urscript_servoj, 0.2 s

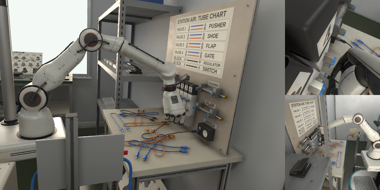R joints 13 36 78 -29 65 83, 757 -155 912, 32 41 -85, -16 -87 -47, 0, tips 25 53 154, 26 78 157, 9 64 88, -15 61 79, -31 60 72. Torso joints 469. Base. Camera 74 -988 1311, 46 85 -24, 88 -46 8
servoj([0.2207, 0.6248, 1.3568, -0.4976, 1.1319, 1.4510])
rq_move(255)
set_thumb([0.025, 0.053, 0.154])
set_index([0.026, 0.078, 0.157])
set_middle([0.009, 0.064, 0.088])
set_ring([-0.015, 0.061, 0.079])
set_little([-0.031, 0.060, 0.072])
set_torso([0.469])
set_base([0.000, 0.000, 0.0000])

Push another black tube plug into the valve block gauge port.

servoj([0.2170, 0.6412, 1.3281, -0.5013, 1.1463, 1.4462])
set_thumb([0.028, 0.071, 0.145])
set_index([0.030, 0.061, 0.147])
set_ring([-0.014, 0.061, 0.079])
set_little([-0.030, 0.059, 0.072])
